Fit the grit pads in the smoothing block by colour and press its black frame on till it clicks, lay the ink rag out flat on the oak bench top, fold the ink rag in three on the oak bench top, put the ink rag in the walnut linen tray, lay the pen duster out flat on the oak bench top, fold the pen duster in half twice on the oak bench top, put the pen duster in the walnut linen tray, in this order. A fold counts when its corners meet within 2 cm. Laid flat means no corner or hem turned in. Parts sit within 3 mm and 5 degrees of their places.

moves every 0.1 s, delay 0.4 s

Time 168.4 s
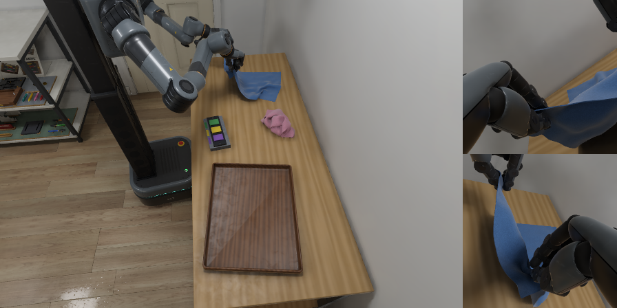C554 R500699518500600500565500576000t516542621i524555624m506552623r486543556e457646413 L494701561546589504412546491000t516462624i524449625m506453624r486458556e382666614

R480518498 L480518498500500499500e485498499
R480517498 L480518499500500499500
R480517498 L480518499
R480517498 L479517499500500499500
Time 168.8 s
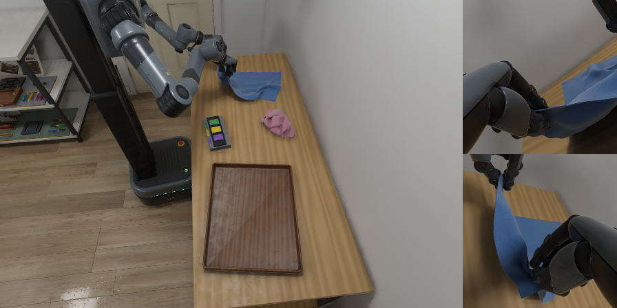C554 R492706517500600500565500576000t516542621i524555624m506552623r486543556e452649411 L486708560547588505412547491000t516462624i524449625m506453624r486458556e373666612

R479516498 L479515499
R478514498500499500500 L479515498500501499500
R479512498 L479514497
R479512498 L478512498500500499500
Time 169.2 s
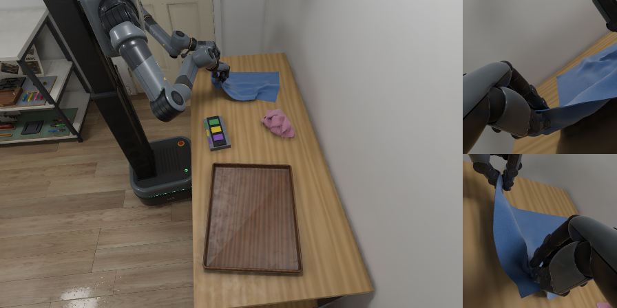C554 R483714516500600500565500576000t516542621i524555624m506552623r486543556e446653410 L477716559548588505413548491000t516462624i524449625m506453624r486458556e366666611

R479511499 L479510498e490496501
R481509499 L481509498
R482508499e491503498 L483508499
R485506499 L485507499500500499500
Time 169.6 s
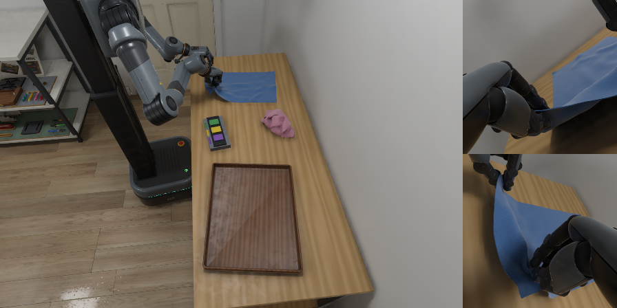C554 R474720515500600500565500576000t516542621i524555624m506552623r486543556e440657409 L468723558549587505413549491000t516462624i524449625m506453624r486458556e360664610

R489505498 L488505499
R492504499 L491503499
R495502499 L495502499
R497501499
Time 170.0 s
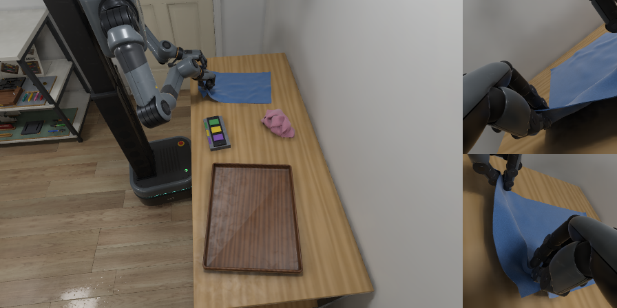C554 R466724514500600500565500576000t516542621i524555624m506552623r486543556e435659408 L460726557550587505414550491000t516462624i524449625m506453624r486458556e356663610

L499501500
hold
R500500500
hold
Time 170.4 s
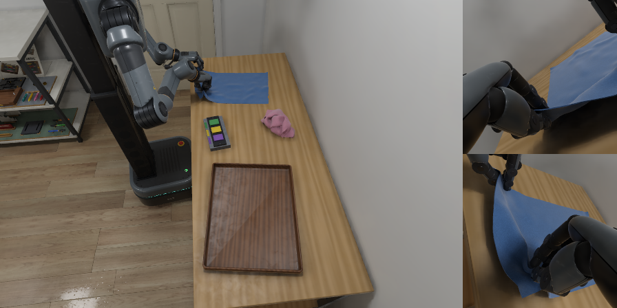C554 R462726514500600500565500576000t516542621i524555624m506552623r486543556e432660408 L456728557551586505414551491000t516462624i524449625m506453624r486458556e354662610

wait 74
R500502500t504522490i499488495m500491495 Lt504469485i499517492m500512492
R500504500t502507497i500499499m500502499r500499503 L500501500t502486494i500503498m500497498r500501503
R499505500t501484502i501515501m500517502r500497507 Lt501510499i502483501m500480501r500501505
R500504500t500473503i502521501m500525502r500499506 L500501500t500523500i502476500m500468502r500503508
R500503500t500472503i502521501m500522502r500499506 Lt500527500i502477499m500472500r500502507
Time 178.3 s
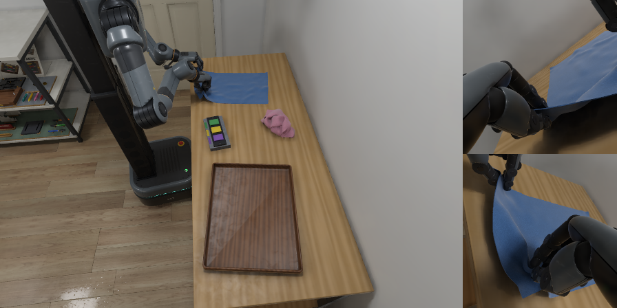C554 R462726514500600500565500576000t516542621i524555624m506552623r486543556e432660408 L455728557551586505414551491000t516462624i524449625m506453624r486458556e354662610

Rt500485500i501511500r500500505 Lt500517500i501485499m500485499r500500505
Rm500503500 L499500500t500506499i501494499m500497499
L498499500i500498500
R500499500 L495497501
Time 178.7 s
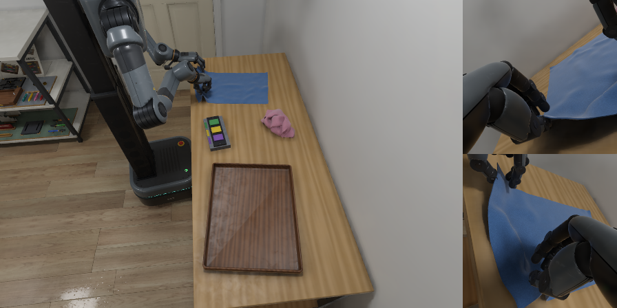C554 R461728513500600500565500576021t517530623i525567625m506567624r487540562e431660408 L455729557551586505414551491017t517469623i525436626m506435625r487459561e354662610

R500497500 L493495503
R500493499 L492493504
R500490499 L491492504
R500488499 L490489504t500499501
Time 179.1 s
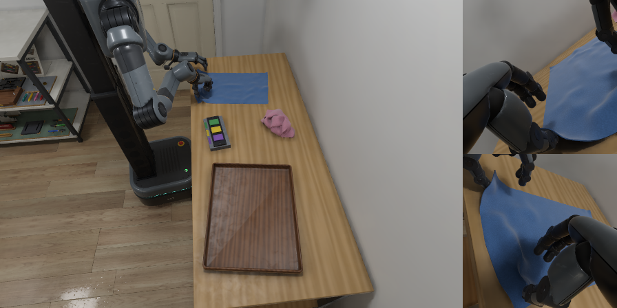C554 R461728514500600500565500576046t517516623i526578625m506579625r487540567e431661408 L455729557551586505414551491048t517485623i526422624m506421624r487459566e354662610

R500486499 L491487504
R501483498500502500500 L494484503500501502500
R502480498500503500500 L497481502500501505500
R504478498499505500500 L502478501500502507500e501489510
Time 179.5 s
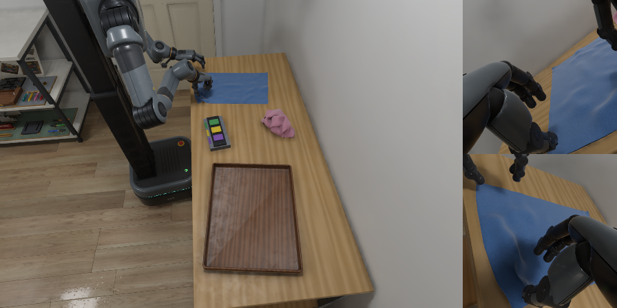C554 R461726513500600500565500576047t517515623i526578625m506578625r487540567e432660407 L452726558551586505414551491048t517485623i526421625m506422624r487459566e351658612

R506478497499506500500 L508476501501502508500
R507479497500506500500e505495498 L514476500501502509500
R508479497500506500500 L517478499500503509500
R510482497500506500500 L520482499500503509500
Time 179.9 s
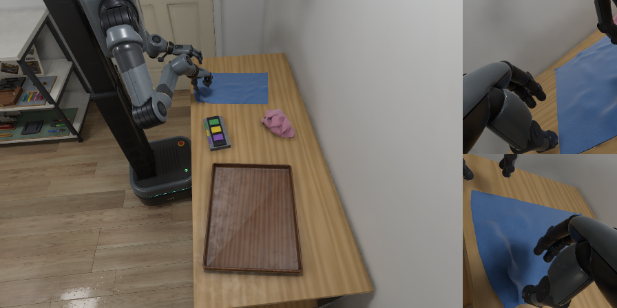C554 R462718513500600500566500575047t517515623i526578625m506578625r487540567e432658406 L448719560548588504413548492047t517485624i526421625m506422624r487459566e348653615

R510485498500505500500 L522486499500502509500
R510488499500506500500 L520490499500502509500
R508492499500506500500 L516494499500503508500
R505497500 L508497500500502505500
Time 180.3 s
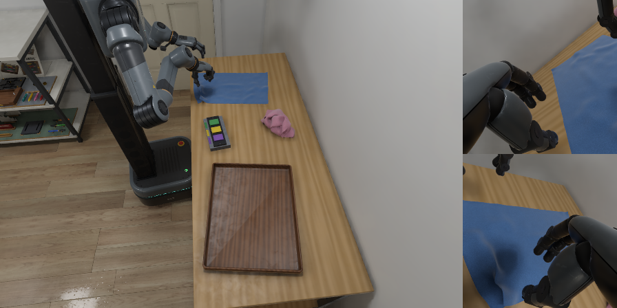C554 R465709511500600500573500568047t517515623i526578625m506578625r487540567e434656405 L453709560536593503407536495047t517485624i526421625m506422624r487459566e353651619

R501499500 L502498500
hold
hold
R499502500500501499500
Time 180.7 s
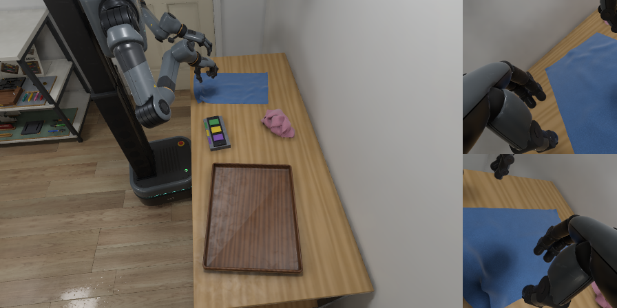C554 R469704511500600500579500562047t517515623i526578625m506578625r487540567e435656406 L461705559524597501403524499047t517484624i526421625m506422624r487459566e363653622

R498504501
R495507502502503497500
R492511503503506494500
R489515503504507493500
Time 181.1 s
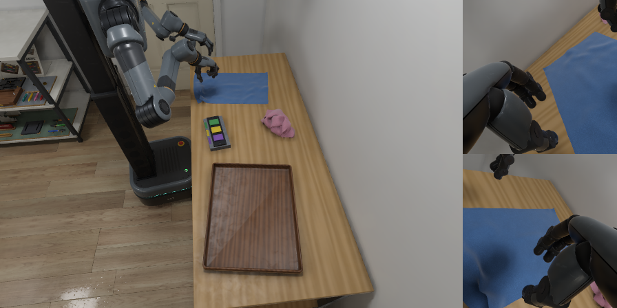C554 R469703511500600500579500561047t517515623i526578625m506578625r487540567e435656406 L461704559522598501402522500047t517485624i526421625m506422624r487459566e364653622

R488517503504508492500
R489519503504509491500
R490519503505509491500
R491520502505508492500e480508506
